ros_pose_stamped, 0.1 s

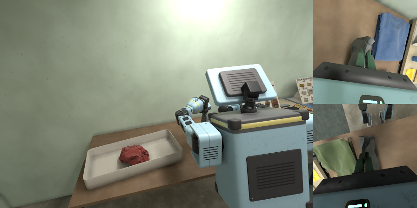R 288 -54 213, -13 -16 -98, -9 98 -15, 4. L 659 -23 209, 40 -24 -88, 2 -96 27, 6. Base. Camera -557 499 906, 92 -6 -40, -10 -99 -9
right_pose: {position: {x: 0.2884, y: -0.0540, z: 0.2129}, orientation: {x: 0.042, y: -0.994, z: 0.078, w: 0.069}}
right_gripper: {position: 0.0044}
left_pose: {position: {x: 0.6591, y: -0.0231, z: 0.2091}, orientation: {x: 0.970, y: 0.039, z: 0.201, w: 0.132}}
left_gripper: {position: 0.0056}
base: {forward: 0.0000, left: 0.0000, turn_left: 0.000}

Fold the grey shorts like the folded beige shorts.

right_pose: {position: {x: 0.2867, y: -0.0396, z: 0.1966}, orientation: {x: 0.040, y: -0.993, z: 0.088, w: 0.063}}
right_gripper: {position: 0.0000}
left_pose: {position: {x: 0.6569, y: -0.0091, z: 0.1942}, orientation: {x: 0.969, y: 0.040, z: 0.197, w: 0.146}}
left_gripper: {position: 0.0035}
base: {forward: -0.0001, left: 0.0000, turn_left: 0.000}
